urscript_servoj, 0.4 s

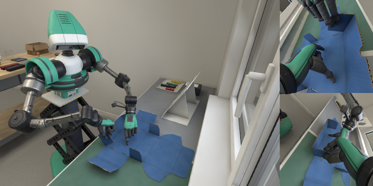R joints 44 48 -31 99 86 -79 -63, 506 -196 73, 18 0 -98, 2 100 0, 0, tips 16 40 124, 23 52 125, 7 54 126, -10 40 59, -21 40 54. L joints 66 14 -66 73 62 -58 -11, 563 -73 10, 1 1 -100, -49 87 0, 78, tips 14 16 121, 14 -111 121, 6 -44 74, -10 -41 66, -21 -39 59. Torso joints 227. Base. Camera 1005 -781 710, -42 80 -44, 88 48 3
servoj([0.7702, 0.8377, -0.5362, 1.7207, 1.5030, -1.3852, -1.0965]) # right
rq_move(255) # right
set_thumb([0.016, 0.040, 0.124]) # right
set_index([0.023, 0.052, 0.125]) # right
set_middle([0.007, 0.054, 0.126]) # right
set_ring([-0.010, 0.040, 0.059]) # right
set_little([-0.021, 0.040, 0.054]) # right
servoj([1.1560, 0.2412, -1.1577, 1.2780, 1.0778, -1.0048, -0.1847]) # left
rq_move(48) # left
set_thumb([0.014, 0.016, 0.121]) # left
set_index([0.014, -0.111, 0.121]) # left
set_middle([0.006, -0.044, 0.074]) # left
set_ring([-0.010, -0.041, 0.066]) # left
set_little([-0.021, -0.039, 0.059]) # left
set_torso([0.227])
set_base([0.000, 0.000, 0.0000])

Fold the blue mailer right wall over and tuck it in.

servoj([0.8378, 0.7378, -0.5840, 1.5257, 1.4591, -1.3748, -1.2011]) # right
rq_move(253) # right
set_thumb([0.017, 0.063, 0.114]) # right
set_index([0.021, 0.041, 0.121]) # right
set_middle([0.005, 0.040, 0.118]) # right
set_ring([-0.010, 0.041, 0.057]) # right
set_little([-0.022, 0.042, 0.051]) # right
servoj([1.1581, 0.2209, -1.1717, 1.2359, 1.0861, -1.0217, -0.2036]) # left
rq_move(89) # left
set_thumb([0.015, 0.016, 0.121]) # left
set_index([0.018, -0.099, 0.126]) # left
set_middle([0.006, -0.043, 0.074]) # left
set_ring([-0.010, -0.040, 0.066]) # left
set_torso([0.226])
